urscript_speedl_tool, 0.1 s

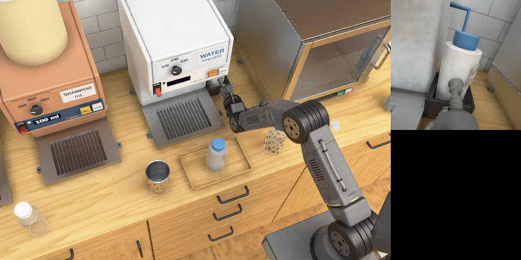R 141 1236 954, -37 0 93, 82 -47 33, 40. Base. Camera 1319, 3 86 51, 100 -4 0

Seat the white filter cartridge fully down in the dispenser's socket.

speedl(in_tool([0.001, 0.010, -0.071, 0.00, 0.00, 0.00]), a=5)
rq_move(0)
set_base([0.000, 0.000, 0.00])
